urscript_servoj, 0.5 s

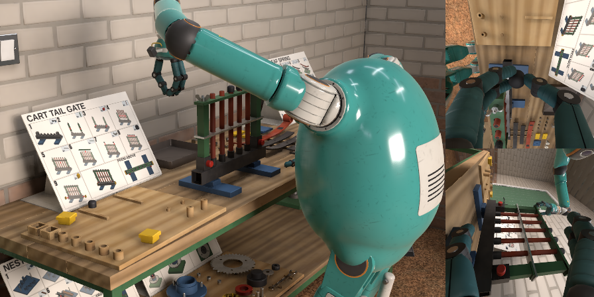R joints 68 79 -124 115 46 71 -10, 287 -174 964, 23 95 21, -24 -16 96, 126, tips 0 -75 146, 12 74 147, -12 74 147. L joints 116 63 -84 84 -65 99 47, 481 212 1177, 1 0 -100, 100 2 1, 11, tips 0 13 144, 12 -13 146, -12 -18 146. Torso joints 488. Base. Camera -721 1568 1523, 58 -77 -28, -80 -60 -1
servoj([1.1890, 1.3773, -2.1718, 2.0050, 0.7967, 1.2368, -0.1754]) # right
rq_move(0) # right
set_thumb([0.000, -0.075, 0.146]) # right
set_index([0.012, 0.074, 0.147]) # right
set_middle([-0.012, 0.074, 0.147]) # right
servoj([2.0286, 1.1008, -1.4722, 1.4580, -1.1387, 1.7299, 0.8202]) # left
rq_move(233) # left
set_thumb([0.000, 0.013, 0.144]) # left
set_index([0.012, -0.013, 0.146]) # left
set_middle([-0.012, -0.018, 0.146]) # left
set_torso([0.488])
set_base([0.000, 0.000, 0.0000])

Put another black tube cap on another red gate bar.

servoj([2.0960, 0.9327, -1.4329, 1.4688, -1.0800, 1.7304, 1.0267]) # left
rq_move(255) # left
set_thumb([0.000, -0.004, 0.136]) # left
set_index([0.012, -0.002, 0.142]) # left
set_middle([-0.012, -0.001, 0.140]) # left
